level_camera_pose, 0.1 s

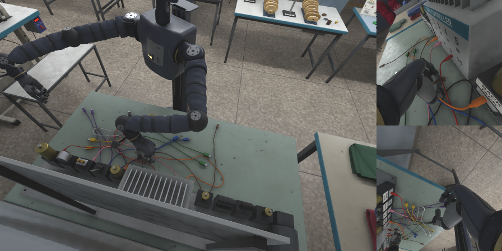R -681 709 621, 84 34 -41, -31 94 15, 10, tips 18 29 107, 18 65 108, 6 43 74, -10 41 66, -22 40 59. L -160 823 349, -7 96 -25, -95 1 30, 0, tips 17 -35 106, 19 -56 108, 7 -45 62, -10 -43 56, -22 -42 51. Base. Camera 862, 4 82 57, 100 -5 0
R330677405584534459469594515010t500500500i500500500m500500500r500500500l500500500 L460706337493596475405501530000t500500500i500500500m500500500r500500500l500500500 B500500500

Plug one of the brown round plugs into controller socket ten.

R330677405584534459469594515011t500500499i500501500 L462707335494596474403501524000t503481489i504518487m500501501
